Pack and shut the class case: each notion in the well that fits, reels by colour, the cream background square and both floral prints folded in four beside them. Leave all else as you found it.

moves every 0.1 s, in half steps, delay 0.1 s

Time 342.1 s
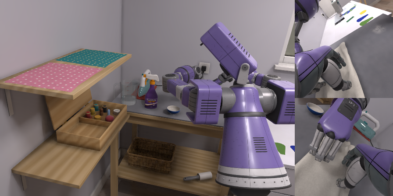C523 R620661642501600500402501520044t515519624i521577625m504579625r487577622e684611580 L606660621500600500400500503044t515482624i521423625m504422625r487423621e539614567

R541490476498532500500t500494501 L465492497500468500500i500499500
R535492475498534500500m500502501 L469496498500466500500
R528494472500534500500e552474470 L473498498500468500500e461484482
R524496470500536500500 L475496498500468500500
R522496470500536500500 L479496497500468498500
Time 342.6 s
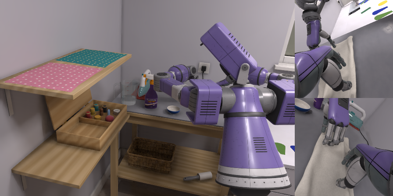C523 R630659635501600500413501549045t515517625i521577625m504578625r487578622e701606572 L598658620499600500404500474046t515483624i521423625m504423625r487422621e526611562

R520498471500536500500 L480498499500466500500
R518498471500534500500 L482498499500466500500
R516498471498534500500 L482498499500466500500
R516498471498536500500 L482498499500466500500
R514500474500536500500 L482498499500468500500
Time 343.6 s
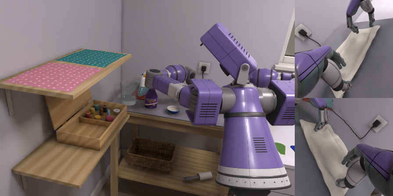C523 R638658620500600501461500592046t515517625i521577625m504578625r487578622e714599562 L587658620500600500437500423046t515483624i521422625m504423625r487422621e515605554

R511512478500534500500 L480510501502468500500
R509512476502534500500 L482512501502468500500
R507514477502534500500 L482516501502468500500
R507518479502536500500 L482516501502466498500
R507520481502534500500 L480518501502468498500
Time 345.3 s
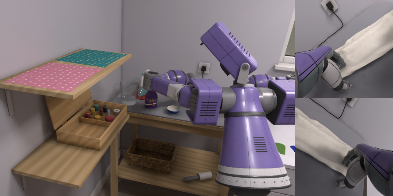C523 R642665610501600503516497599046t515517625i521577625m504578625r487578622e710604566 L579665620501600504484504401046t515483624i521422625m504423625r487422621e512608552

R500506500
R500504500 L500502500
R500504500 L500504500
L500506500
Rt500499500
Lt500501501
hold
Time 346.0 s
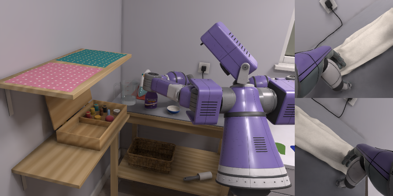C523 R642667610501600503516497599046t515517624i521577625m504578625r487578622e710605566 L579667620501600503484503401046t515483624i521422625m504423625r487422621e512609552

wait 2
Rt500505500i500496501m500495500r500495500 L500506500t500495500i500505500m500504500r500505500
hold
Ri500496500m500495500r500494500 L500504500i500505500m500504500r500505500
Rt500505500i500494500m500495500r500494500 Lt500495500i500505500m500504500r500505500
Rt500505500i500494500m500495500r500494500 Lt500495499i500504500m500504500r500505500
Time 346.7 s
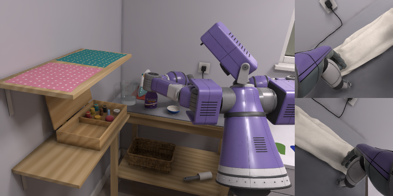C523 R642667610501600503516497599039t515519625i521572625m504572625r487572622e710605566 L579667620501600503484503401039t515481625i521428625m504427625r487427621e512609552

Rt500505500i500495500m500495500r500494500 Lt500495499i500504500m500504500r500505500
Rt500506500i500494500m500495500r500494500 Lt500495500i500504500m500504500r500505500
Rt500506500i500494500m500495500r500494500 Lt500496500i500504500m500504500r500505500
Rt500507500i500494500m500495500r500494500 Li500504500m500504500r500505500
Rt500507500i500494500m500495500r500494500 Lt500495500i500505500m500504500r500505500
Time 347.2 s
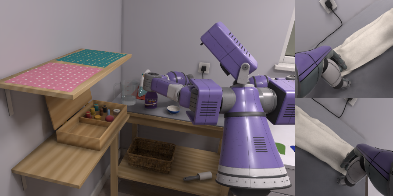C523 R642667610501600503516497599025t515524625i521563626m504564625r487563622e710605566 L579667620501600503484503401028t515477624i521434625m504433625r487435622e512609552

Rt500508500i500494500m500495500r500494500 Lt500495500i500505500m500504500r500505500
Rt500508499i500494500m500495500r500494500 Lt500495500i500505500m500504500r500505500
Rt500508499i500493500m500495500r500494500 Lt500494500i500505500m500504500r500505500
Rt500508499i500493499m500495500r500494499 Lt500494500i500505500m500504500r500505500
R500502500i500493499m500495500r500494499 Lt500494500i500505500m500504500r500505500
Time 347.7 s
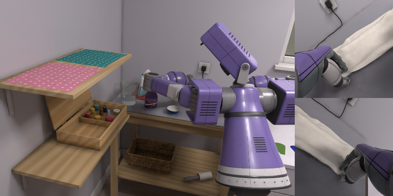C523 R642667610501600503516497599008t515533625i521554626m504557625r487554622e710605566 L579667620501600503484503401016t515472625i521442625m504439625r487443622e512609552

Rt500505500i500494499m500495500r500494500 Lt500494500i500505500m500504500r500505500
R500502500t500505500m500494500 Lt500494500i500505500m500504500r500505500
R500504502t500505500m500494500 Lt500493499i500506499m500505500r500505500
Rt500506500m500495500 Lt500493499i500506499m500505500r500505500
Rt501507499 Lt500493499i500505499m500505500
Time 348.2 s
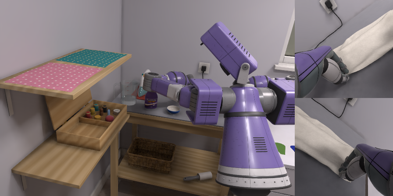C523 R642667610501600503516497599000t514538625i521549625m504549626r487547622e710605566 L579667620501600503484503401001t515464625i521449625m504446625r487451622e512609552

Rt501508499 Lt500494500m500505500
Rt501510497i499497499m500497499 Lt500493500m500505500
Rt503523490i498488495m501494496 Lm500505500
Rt505534482i497480491m501490494 Lt502483494i499510496m500505497
R502504500t505536479i498477488m502489493 Lt504469486i498518492m501508495
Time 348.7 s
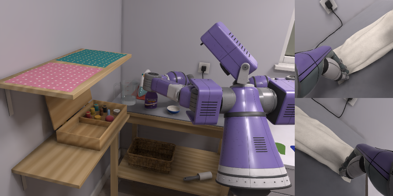C523 R642667610501600503516497599000t514543624i520550626m504546625r487547622e710605566 L579667620501600504484504401000t514463626i521450625m504451626r487453622e512609552

Rt506534481 Lt505459478i496523488m501511493
R500502500i497478489
Rt506532482
Ri497478489m502491495
hold
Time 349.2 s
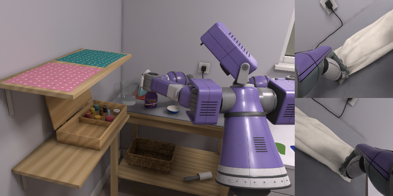C523 R642667610501600503516496599000t513547623i521550626m503545624r487547622e710605566 L579667620501600504484504401000t514459625i522452625m508450626r487453622e512609552

hold
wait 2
L500504500
R501492504502500500500 L498494502502500500500
R501472510506500499500 L499474508506500499500
R502454516510500499500 L500456514508500499500
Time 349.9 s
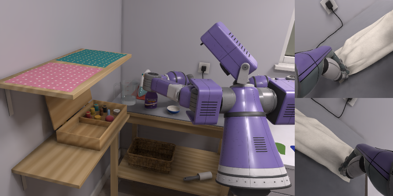C523 R642666611501600504516495599000t515547623i522551626m505545625r487547622e710605566 L578666621501600505484505401000t514459625i522452625m508450626r487453622e512609552

R503450518512500498500 L502450514510500499500
R505454519512500498500 L505454518512500498500t506463480
R505454523514500498500 L507454523514500498500
R503464520512500498500t500496501i499500499m499505500r500504500 L507466521512500498500
R502482512 L504484512
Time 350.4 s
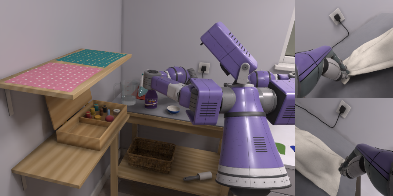C523 R643653616502599515516484598000t515547623i522551626m505545625r487547622e711601565 L580653626502599515484515402000t514459625i522452625m508451626r487453622e512606552

R501496504t501502499i499496498m499503500
Rt504530484i497479490m500493496 L500500500
Rt505533481i497476489m501492495
R498502498t504526486i497481492m501496497r500503500
R495502495498500500500t502500498i499500499m500511502r500512501 L500502498
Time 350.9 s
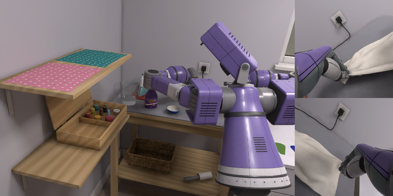C523 R643652617503599517516483597000t514550622i522552626m504548624r487551622e711600565 L580652627502599517485517403000t514459625i522452625m508451626r487453622e512605552

R492504489496500501500t501476503i501521501m499526503r500523501 L497506496
R489508483494502501500t500463503i499525500m500529502r500524500 L497508494498500500500
R487514480492502501500i499521500m500520500e487494510 L499510494
R485518478490502501500t500480500i498514499m500513499r500510499 L499512494496500501500e500498500
R487520478490502501500i499507499r500507499e487504508 L499512492e500494500
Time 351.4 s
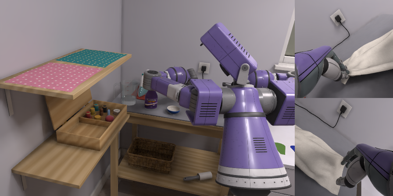C523 R641655613502599512517488598045t515516625i522576626m504576625r487577622e709600566 L580655626502599515485516402000t514459625i522452625m508451626r487453622e512606552

R487522482490504501500m500505500 L501508494498500500500
R489532483488504502500 L501516492496500501500
R492530487490504501500 L499510494496500499500
R494530489492504501500 L499510494496500499500
R499524492494504501500 L499510496496500501500
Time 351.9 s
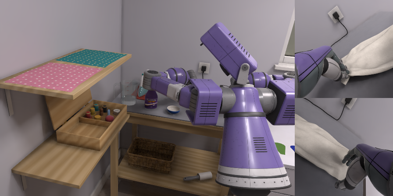C523 R638662608501600503520497598056t515512624i521582626m504582625r487583621e706602569 L579657624502599512485512402000t514459625i522452625m508451626r487453622e512606551

R499518496496504501500 L499508496
R500514498496502501500
L500502498
R500502500
hold
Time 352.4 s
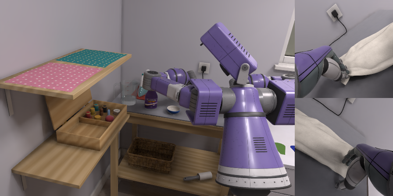C523 R638665607501600499522500597056t515512624i521582626m504582625r487583621e706605570 L579659623502599511485511402000t514459625i522452625m508451626r487453622e512607551

hold
R500502500
R500506500
R500508500
R500506500
R500504500
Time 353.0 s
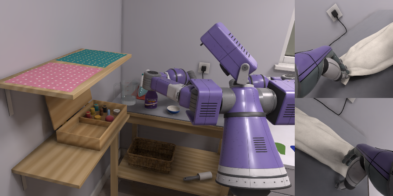C523 R638667607501600499522500597056t515512624i521582626m504582625r487583621e705605570 L579659623502599511485511402000t514459625i522452625m508451626r487453622e512607551

R500504500
R500504500
R500504500
hold
R500504500
hold
Rm501500500
Ri500501500
Rt500506500i500495500m500495500r500495500
Rt500505500
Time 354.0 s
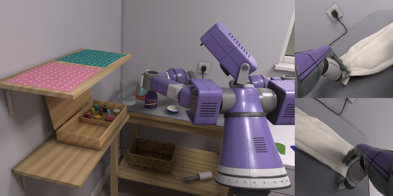C523 R638667608501600500522500597056t515511624i521582625m504582625r487583621e705606570 L579659623502599511485511402000t514459625i522452625m508451626r487453622e512607551

Rt500505500i500495500r500495500
Rt500504500i500495500m500495500r500495500
Rt500504500i500495500m500495500r500495500
Rt499504500i500495500r500495500
Rt499504500i500495500m500495500r500495500
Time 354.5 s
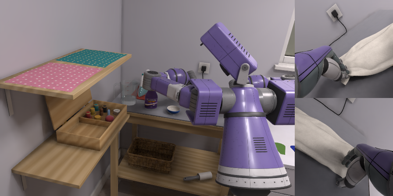C523 R638667608501600500522500597042t516518624i521576625m504575625r487575621e705606570 L579659623502599511485511402000t514459625i522452625m508451626r487453622e512607551

Rt500504500i500495500m500496500r500495500
Rt500504500i500495500m500496500r500495500
Rt500504500i500495500m500496500r500495500
Rt500504500i500495500m500496500r500495500
Rt500505500i500495500m500496500r500495500
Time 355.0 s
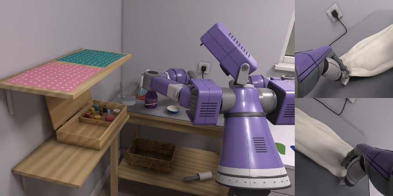C523 R638667608500600500522500597030t515524624i521569625m504568625r487568621e705606570 L579659623502599511485511402000t514459625i522452625m508451626r487453622e512607551

Rt500505500i500495500m500496500r500495500
Rt500505500i500495500m500496500r500495500
Rt500505500i500495500m500496500r500495500
Rt500505500i500495500m500496500r500495500
Rt500505500i500495500m500495500r500495500
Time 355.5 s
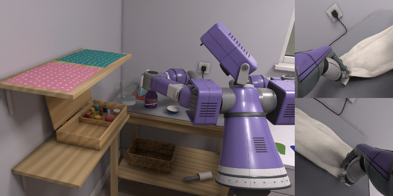C523 R637667608500600500522500597017t515531625i521562625m504562625r487560622e705606570 L579659623502599511485511402000t514459625i522452625m508451626r487453622e512607551

Rt500505500i500494500m500495500r500495500
Rt500506500i500494500m500495500r500495500
Rt500506500i500494500m500495500r500495500
Rt500506500i500494500m500495500r500495500
Rt500507500i500494499m500495500r500495500
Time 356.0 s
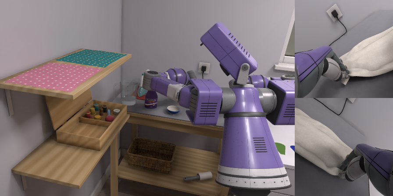C523 R637667608500600500522500597002t515538625i521554626m504555625r487552622e705606570 L579659623502599511485511402000t514459625i522452625m508451626r487453622e512607551

Rt500508499i500494498m500495500
Rt500503499i500494498m500494500
Rt501512495i499491497m500497498
Rt503527489i498484494m501494496
Rt505539480i497478489m501491493
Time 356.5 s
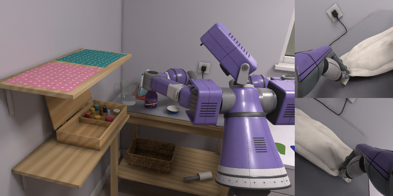C523 R637667608500600500522500597000t515539626i522551626m504549626r487547622e705605570 L579659623502599511485511402000t514459625i522452625m508451626r487453622e512607551

Rt505540479i497476488m501490494
hold
R502494498502500500500 L500496502
R506474499506498499500 L501490506502500500500
R511456504512496498500 L501484508506500499500
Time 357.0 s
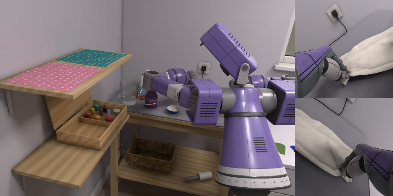C523 R638667608500600500522500597000t513544624i522550626m502551625r487547622e705605570 L579658623502599511485511402000t514459625i522452625m508451626r487453622e512607551

R512450510514496498500 L501482508506500499500
R511452517518498497500 L501480508506500499500
R512458525519498495500 L501482508506500499500
R509470521516498496500e505486495 L501486506
R503486510e504486497 L501494504502500500500
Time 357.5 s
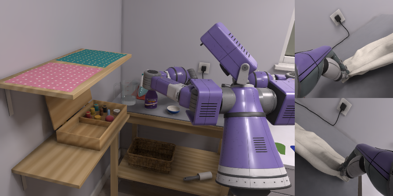C523 R641655612503599514519486597000t513545624i522550626m502551625r487547622e709602567 L580654626503599516485516403000t514459625i522452625m508451626r487453622e512606551

Re498494500
hold
hold
L500500498
hold
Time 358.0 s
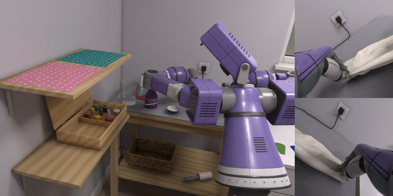C523 R641653613504599517519483597000t513545624i522550626m502551625r487547622e709600567 L580653626503599517485517403000t514459625i522452625m508451626r487453622e512605551

hold
hold
hold
hold
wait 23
R503494506502500500500 L501494506502500500500
